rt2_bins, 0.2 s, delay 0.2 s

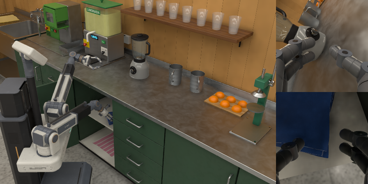R 447 420 566, 50 35 -79, 56 -83 -1, 52, tips 0 -35 146, 12 34 147, -12 34 147. L 364 528 1032, 94 -30 -18, -30 -45 -84, 20, tips 0 19 146, 12 -18 146, -12 -18 146. Camera 628 -1809 2073, 2 87 -49, 100 -2 1

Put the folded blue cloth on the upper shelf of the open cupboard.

0 120 123 134 140 113 145 56 128 128 128 128 128 128 128 128 128 128 128 128 128 128 128 215 128 128 128 128 128 128 128 128 128
